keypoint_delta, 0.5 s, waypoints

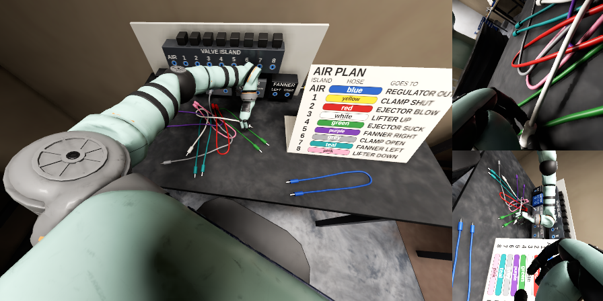R 396 244 75, 24 94 25, -72 0 70, 13, tips 14 22 90, 14 58 91, 5 36 62. L 68 532 420, 23 97 -8, 33 0 95, 5, tips 15 -26 91, 15 -50 92, 5 -36 62. Base. Head 30 56. Camera 536, -4 87 49, 100 5 0

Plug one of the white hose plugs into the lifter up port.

R500500500497500503503500497t500500500i500500500m500500500 L500500500498500496501500504t501491496i501509495m500500497 B500500500
